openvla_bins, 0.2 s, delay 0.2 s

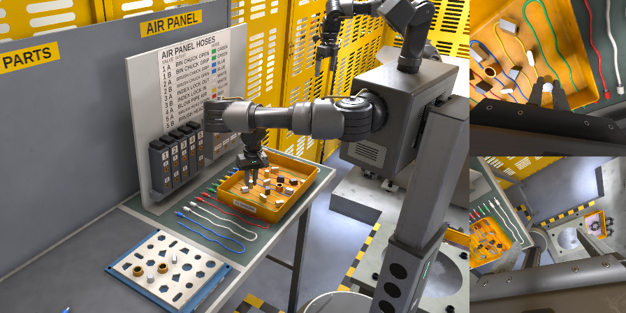R 416 -395 1841, -2 87 50, 70 -34 62, 110. L 62 100 1539, -3 86 50, -96 11 -24, 19. Base. Camera 936, 2 -87 -50

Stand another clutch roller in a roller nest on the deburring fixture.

128 128 128 128 128 128 255 99 139 106 128 128 128 0 128 128 128
